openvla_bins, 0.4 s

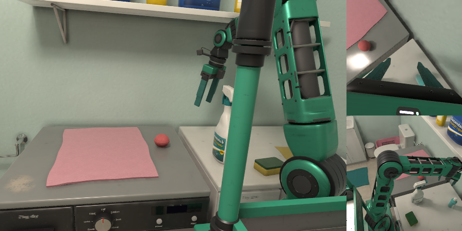R 134 -63 1139, -26 88 40, 57 -20 80, 96. Camera 1266, 7 -96 -28

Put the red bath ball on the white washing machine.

69 139 98 119 122 113 198
